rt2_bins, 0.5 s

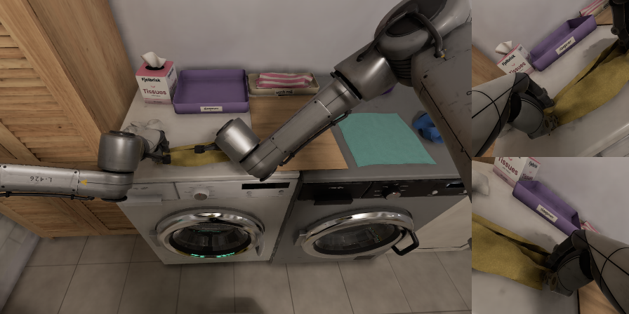R 619 18 14, 14 1 -99, 99 0 14, 0, tips 18 47 131, 25 63 134, 6 62 134, -11 60 131. L 592 225 15, 16 0 -99, -99 0 -16, 0, tips 18 -47 131, 24 -62 135, 7 -63 134, -11 -61 132. Base. Head 0 49. Camera 133 1 548, 66 0 -75, 0 -100 0

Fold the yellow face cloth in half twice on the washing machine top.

0 128 128 128 128 127 128 255 128 130 127 128 126 127 128 127 128 128 127 128 128 128 128 128 128 128 254 128 126 127 128 129 128 128 129 128 128 130 128 128 128 128 128 128
